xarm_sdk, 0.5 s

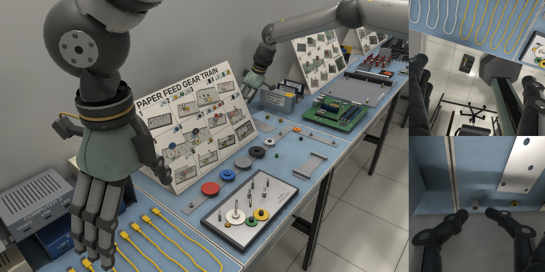R 668 -540 841, 29 6 -96, 9 99 9, 23, tips 0 -21 145, 23 102 129, 0 19 147, -23 102 130. L 474 340 1121, 0 0 -100, 0 -100 0, 126, tips 0 76 145, 23 -74 147, 0 -74 147, -23 -74 147. Base. Camera 233 533 1426, 44 -71 -55, -87 -49 -5
right.set_servo_cartesian([668.2, -539.9, 841.4, 174.8, 16.2, 173.4])
right.set_gripper_position(153)
right.move_thumb(0.0, -21.1, 144.9)
right.move_index(23.0, 102.2, 129.1)
right.move_middle(0.0, 19.4, 147.1)
right.move_ring(-23.0, 102.0, 129.8)
left.set_servo_cartesian([474.0, 339.6, 1121.1, 180.0, 0.1, 0.0])
left.set_gripper_position(850)
left.move_thumb(0.0, 75.7, 144.9)
left.move_index(23.0, -74.1, 146.5)
left.move_middle(0.0, -74.1, 146.5)
left.move_ring(-23.0, -74.1, 146.5)
base.move(0.0, 0.0, 0.0)

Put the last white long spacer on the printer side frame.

right.set_servo_cartesian([670.5, -540.4, 827.5, 174.8, 16.2, 173.4])
right.set_gripper_position(154)
right.move_thumb(0.0, -21.2, 144.9)
right.move_index(23.0, 101.8, 129.0)
right.move_middle(0.0, 19.5, 147.1)
right.move_ring(-23.0, 102.4, 129.7)
left.set_servo_cartesian([474.1, 339.4, 1121.2, 179.9, 0.1, 0.0])
base.move(0.0, -0.1, 0.0)
